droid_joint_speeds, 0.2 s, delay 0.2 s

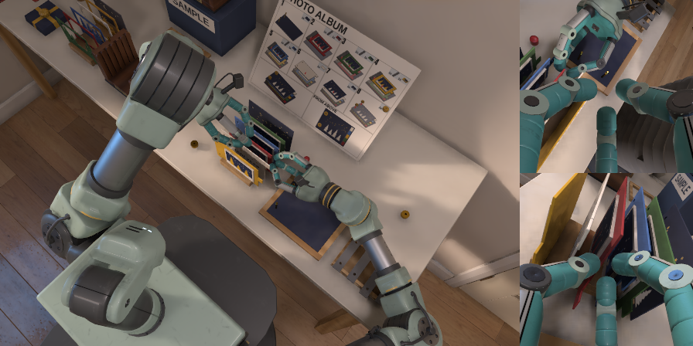R joints 59 32 -73 101 -70 36 -157, 471 82 889, -1 97 -24, 100 0 0, 13, tips 0 -15 147, 13 7 146, -12 7 147. L joints 145 -16 143 127 44 104 140, 408 140 1035, 17 -72 -67, -38 -67 63, 19, tips 0 18 147, 15 -9 147, -15 -9 147. Torso joints 279. Base. Camera 84 -161 1802, 33 26 -91, 65 -76 2

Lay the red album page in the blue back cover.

[0.01, -0.03, -0.01, -0.02, -0.01, -0.02, 0.02, 0.90, 0.000, 0.000, 0.000, 0.000, 0.000, 0.000, 0.000, 0.000, 0.000, 0.00, 0.00, 0.00, 0.00, 0.00, 0.00, 0.00, 0.86, 0.000, 0.000, 0.000, 0.000, 0.000, 0.000, 0.000, 0.000, 0.000, 0.000, 0.000, 0.000, 0.00]
